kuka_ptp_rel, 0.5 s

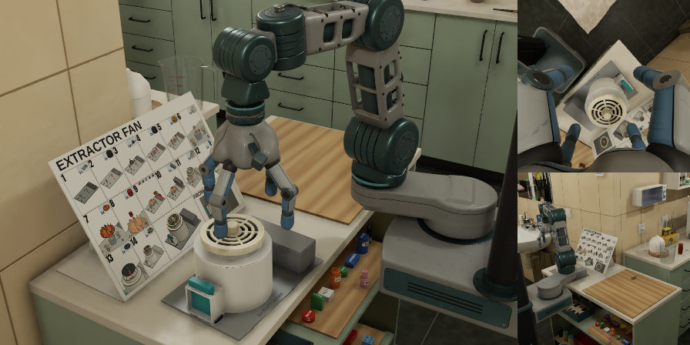R joints -13 -61 7 89 3 83 74, 321 383 249, 1 0 -100, 100 -3 1, 130, tips 0 -75 157, 74 0 158, 0 74 158, -74 0 157. Torso joints 520. Base. Camera -161 1140 797, 46 -75 -47, -86 -51 -1

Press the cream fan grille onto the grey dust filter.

END
